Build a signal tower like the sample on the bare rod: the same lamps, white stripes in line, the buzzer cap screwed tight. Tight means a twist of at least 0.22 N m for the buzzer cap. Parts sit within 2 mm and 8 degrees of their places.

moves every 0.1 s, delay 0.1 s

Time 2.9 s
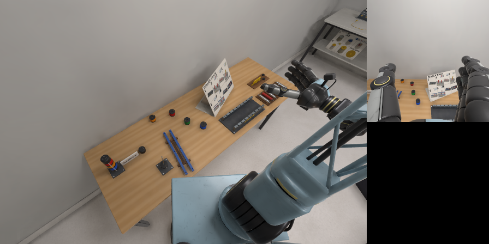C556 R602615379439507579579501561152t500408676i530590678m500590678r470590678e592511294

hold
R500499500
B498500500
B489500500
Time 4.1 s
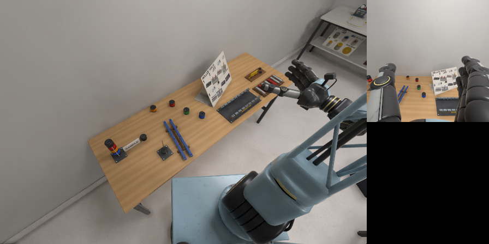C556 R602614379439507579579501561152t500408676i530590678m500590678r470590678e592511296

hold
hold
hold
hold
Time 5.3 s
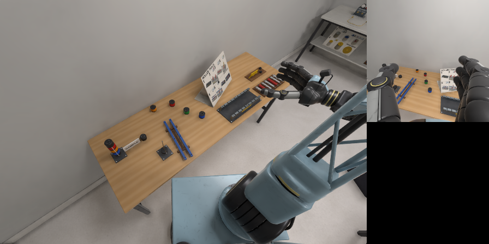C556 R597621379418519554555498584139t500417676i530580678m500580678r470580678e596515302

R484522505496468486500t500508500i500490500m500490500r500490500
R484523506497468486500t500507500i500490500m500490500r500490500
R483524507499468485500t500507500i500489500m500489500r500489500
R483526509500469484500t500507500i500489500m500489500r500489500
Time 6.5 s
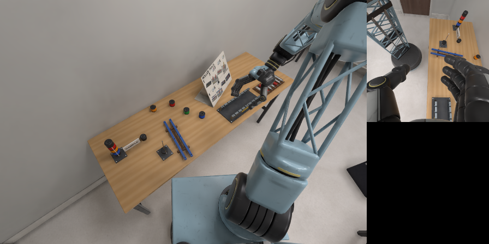C556 R577661390457582461430497571077t500446676i530546678m500546678r470546678e581527336

R486545522516480478500i500495500m500495500r500495500
R488546523517483478500t500501500i500499500m500499500r500499500
R489546524517486479500t500502500
R490545524518486481500
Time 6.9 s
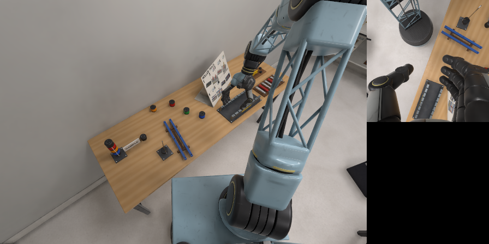C556 R573681401493596474414507551069t500452676i530544678m500544678r470544678e567529342

R491545524518485483500
R491545524519482485500
R490545524520479487500
R489545522519476490500
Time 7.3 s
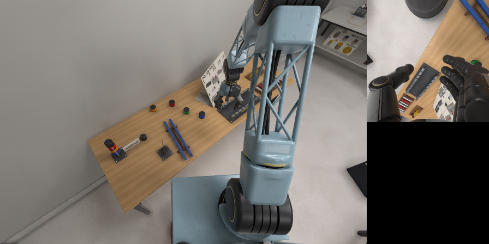C556 R570700413517599501406516530068t500453676i530544678m500544678r470544678e550535350

R489543521518475493500
R490542521518473497500
R490541521517470500500
R491540520515468502500
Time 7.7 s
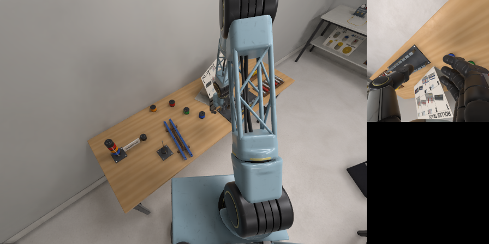C556 R565718423515594531402517495068t500453676i530544678m500544678r470544678e536547360

R491538520513467504500
R492536518510467507500e526537528
R492533517507467509500e545536526
R492530516504468509500e554533522
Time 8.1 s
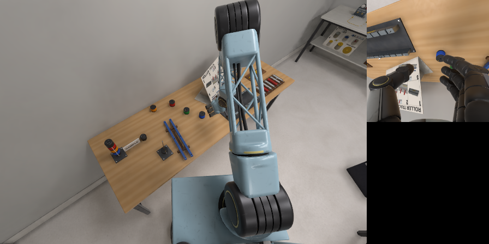C556 R559734432488589544414513451068t500453676i530544678m500544678r470544678e543563372

R493526516503471508500
R493525515503473508500e534537517
R493526516502473509500e511545519
R491528517500472509500e504551519
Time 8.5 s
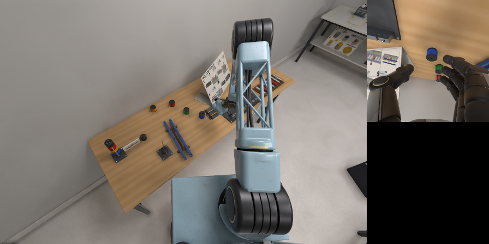C556 R555744438465586538436508423068t500453676i530544678m500544678r470544678e555574378

R488532517499473508500e506555518
R486536517499476507500
R484533513499483505500
R485526508
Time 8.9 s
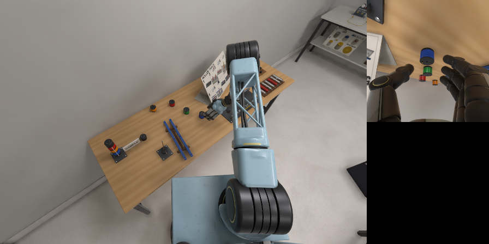C556 R549757444445581519469501405068t500453676i530544678m500544678r470544678e556596385

R491514504500499501500
R497505501
R500500500501500500500
hold
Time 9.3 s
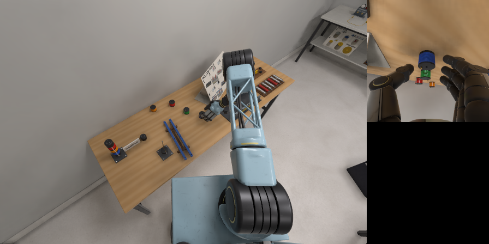C556 R545763446443581516472500404068t500453676i530544678m500544678r470544678e555606387

hold
hold
R496507504
R491513507
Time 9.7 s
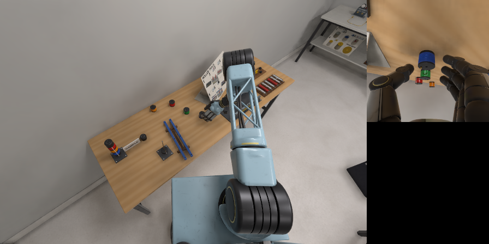C556 R545763446443581517472500404068t500453676i530544678m500544678r470544678e555606387

R488516507
R490513504
R494508501
hold
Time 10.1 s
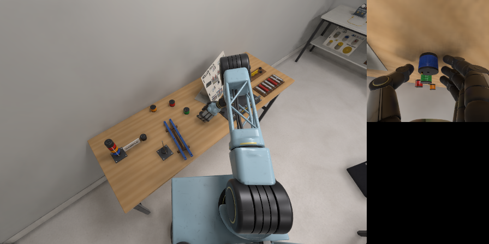C556 R541769448443581516472500404068t500453676i530544678m500544678r470544678e554611388

hold
Rt500502500i500499500m500498500r500498500
Rt500505500i500495500m500495500r500495500
Rt500509500i500492500m500492500r500492500
Rt500511500i500488501m500489500r500489500
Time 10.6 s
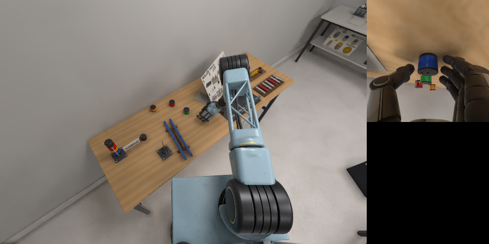C556 R541769448443581516472500404060t500457676i530542678m500540678r470540678e553612388

Rt500512500i500488500m500489500r500489500
Rt500507500i500488500m500495500r500495500
Rt500501500i500495500m500499500r500495500
Ri500495500r500496500
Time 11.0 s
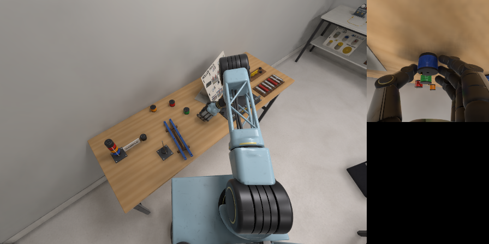C556 R541769448443581516472500404046t500465676i530532678m500534678r470531678e553612388

Rt500504499i500499500m500498499r500499500
Rt500509498i500498499m500495499r500499499
Rt500513497i500495499m500493499r500497499
Rt500513497i500494499m500492499r500496499
Rm500490498
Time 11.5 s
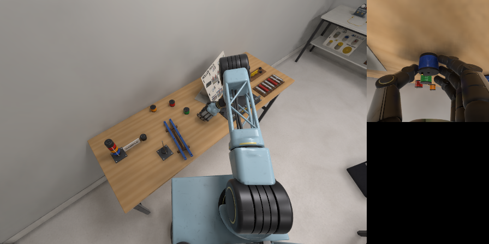C556 R541769448443581516472500404043t500468676i530530677m500535679r470526677e553612388

Ri500495499m500488497r500497499
R500499500
R500491500500501500500r500499500
R500481500500502500500t500509498i500497500m500489498
R498472497500507500500t500507498i500498500m500490498r500502501
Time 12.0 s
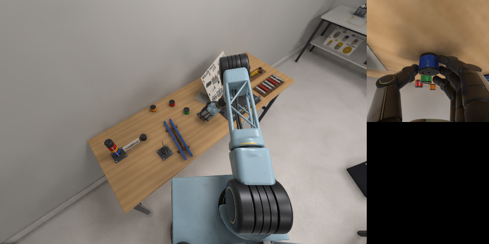C556 R541766448443581517471500404043t500468676i530529678m500535678r470524676e553608387

R496470494500512500500
R495474493500512500500i500497499
R496482494500509500500t500509498r500500499
R497491496500505501500t500507498r500500499
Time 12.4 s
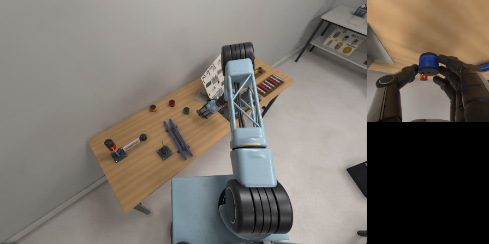C556 R540756447446581525458500409044t500468676i530530678m500535678r470525677e552596385

hold
Rt500508498r500500501
Rt500509498m500489498
Rt500511497i500496499r500499500
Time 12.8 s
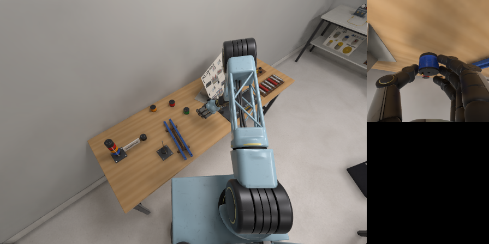C556 R539754446447580527454500411044t500468676i530529678m500535678r470525677e552593384

Rt500509498
Rt500507499i500498500m500490498r500501500
Rt500507498r500501500
R499499499500501500500
R492493491500506500500
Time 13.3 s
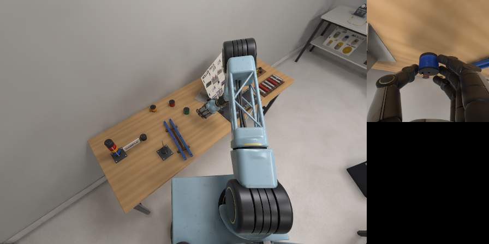C556 R539754445447580527454500411044t500468676i530530678m500535679r470525677e552593384

R484487482500512500500e497475493
R477483475500516500500t500508498i500497499e499468490
R475482472499517500500t500509498i500496499m500489498r500499500e491468489
R475482471499517500500t500511497m500488497r500498500
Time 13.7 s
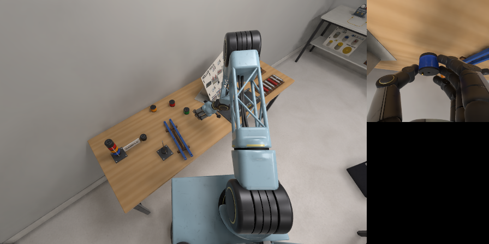C556 R532749438452580536439500421044t500468676i530530678m500535679r470526677e552585382

R474481470499518500500i500496499
R474482470499518500500i500495499m500487497
R473481470500519500500
R472480469500520500500
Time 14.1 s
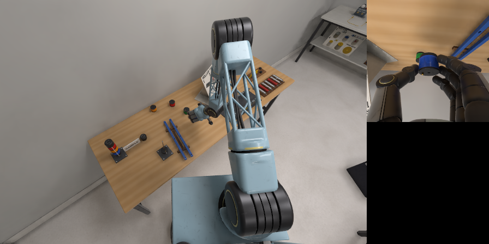C556 R522741426463580547420499439043t500468676i530529678m500535679r470524677e539573376

R470479468500521500500
R470478467500521500500
R471479468500521499500
R472480470500520499500
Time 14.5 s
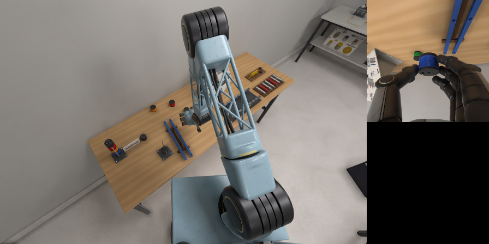C556 R510732412478580555406498466043t500468676i530529678m500535679r470524677e516563366

R472481471500519500500
R474482473500518500500
R475482475500518500500e457484458
R475483475500517500500e463484459
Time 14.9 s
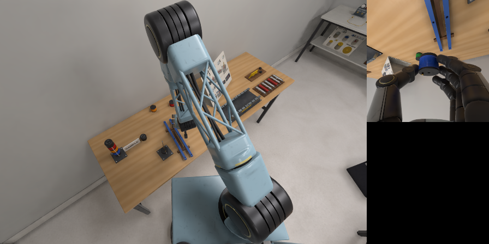C556 R498723399496580559400498496043t500468676i530529678m500535679r470524677e491553346

R476484477500516500500e465486458
R478485479500515499500e465489456
R479486480500515499500e466491454
R479487480500514500500e467493453
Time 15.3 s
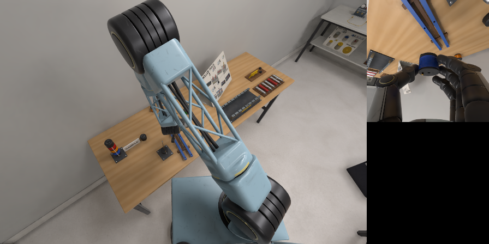C556 R491717390507580559401498515043t500468676i530529678m500535679r470524677e482548333

R481488483500512500500e470495455
R483490485500511500500e473498458
R484491485501511500500e475500459
R484490485501510500500
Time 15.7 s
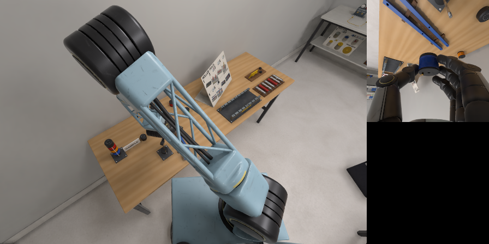C556 R484712382517581557405497533043t500468676i530529678m500535679r470524677e470545315

R483491485500510500500e483499466
R484493485500510500500e493497481
R484494485500511500500e503495497
R485494485500511499500e511493507
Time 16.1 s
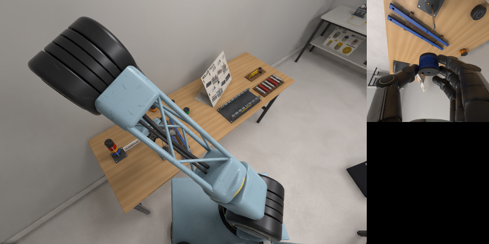C556 R476709375526580554412496548043t500468676i530529678m500535679r470524677e465543302

R485494484500511500500e514493513
R480495477500514500500e513496517
R472495470500519500500t500509498i500497499e509499517
R472496470499519500500t500510498i500496499
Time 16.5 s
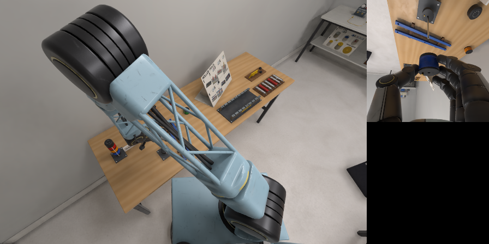C556 R469706367535580549422496562043t500468676i530529678m500535679r470524677e469541306

R477498476499515500500
R487500486500509500500
R495501494500504500500t500511497
Rt500510498
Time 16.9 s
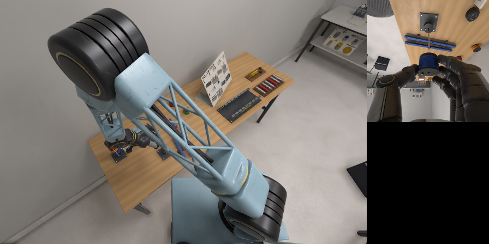C556 R462706358543580542434496575043t500468676i530529678m500535679r470524677e469543308

Rt500507498i500498499m500489497r500502500
hold
hold
hold
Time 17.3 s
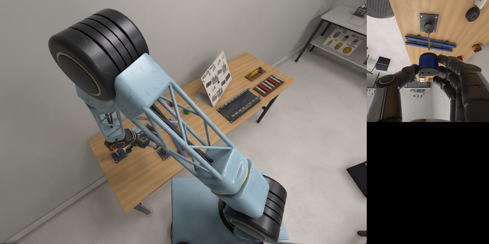C556 R461706358543580541435496576044t500467676i530529678m500534678r470525677e469543309

R505507505
R510515510499499501500
R512520513
R512520514499498501500t500509498r500499500e493513508
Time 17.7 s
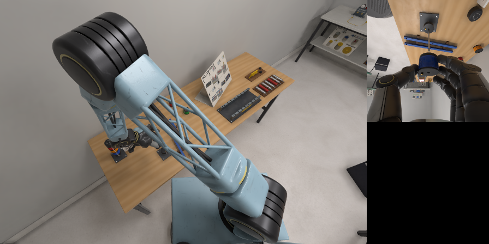C556 R465711361543581541434497575044t500467676i530529677m500534678r470525677e468546312

R512520512t500510498i500497500m500489498
R511519511500498501500t500511497m500488497
R508517508500499501500i500496499r500498500
R504514503t500511497m500487497
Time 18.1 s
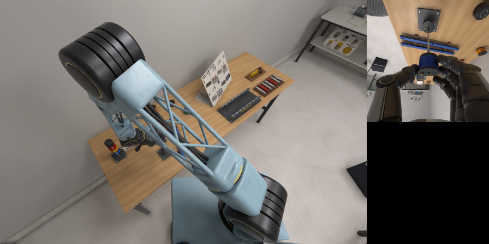C556 R469719366541581541433497574043t500468676i530529678m500534678r470524677e464552315

R501511500
R500510499t500507498i500498499m500489497r500502500
R500509500m500489498
R501508500i500498500
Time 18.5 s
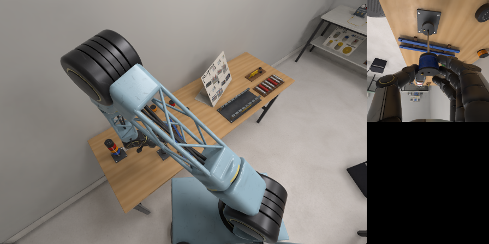C556 R469724366541582541432497574044t500467676i530529677m500534678r470525677e462556316

R501505500
hold
hold
hold
